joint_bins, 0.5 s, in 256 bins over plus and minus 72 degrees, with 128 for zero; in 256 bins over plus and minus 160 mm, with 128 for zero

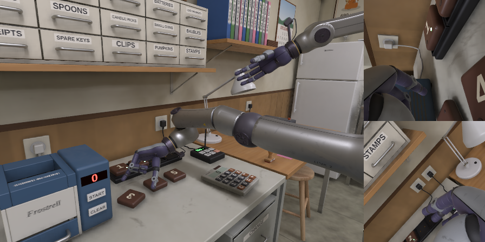R joints -26 18 95 149 -20 -67, 546 50 448, 38 86 -35, 75 -50 -42, 106, tips 16 -12 136, 28 115 137, 5 116 138, -18 116 134. L joints 3 79 21 96 -71 -145, 699 423 62, -33 67 -67, -86 -51 -9, 67, tips 17 9 136, 28 -112 138, 6 -36 99, -11 -31 88. Camera 98 752 442, 73 -64 -24, -66 -75 2

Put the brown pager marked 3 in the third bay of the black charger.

128 128 128 128 128 128 255 128 128 128 128 128 128 128 128 128 128 128 128 131 137 118 127 130 126 161 128 128 128 128 128 128 128 128 128 128 128 128
